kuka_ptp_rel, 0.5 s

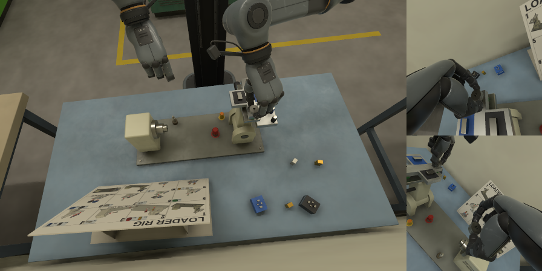R joints -35 137 34 116 -79 32 -142, 496 -171 320, 0 0 -100, 97 26 0, 10, tips 17 28 108, 25 63 109, 6 45 64, -14 43 56. L joints 66 43 -64 107 40 -97 94, 613 68 277, 0 1 -100, -91 -40 -1, 9, tips 16 -28 123, 25 -63 124, 6 -44 72, -13 -40 64. Torso joints 685. Base. Camera 881 -76 752, -40 -1 -92, 10 99 -5

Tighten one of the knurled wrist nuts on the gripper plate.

R: PTP_REL {A1 -0.61, A2 0.59, A3 -0.25, A4 -0.03, A5 -0.66, A6 -0.92, A7 0.73}
R: GRIP(0.0)
L: PTP_REL {A1 -3.70, A2 10.13, A3 2.06, A4 4.55, A5 6.54, A6 25.47, A7 -33.52}
L: GRIP(0.0)
L: SET_thumb({thumb_x 0.6, thumb_y -0.9, thumb_z 0.7})
L: SET_middle({middle_x 0.0, middle_y -0.1, middle_z -4.6})
L: SET_ring({ring_x -0.1, ring_y -0.1, ring_z -4.1})
SET_torso({t1 5.4})
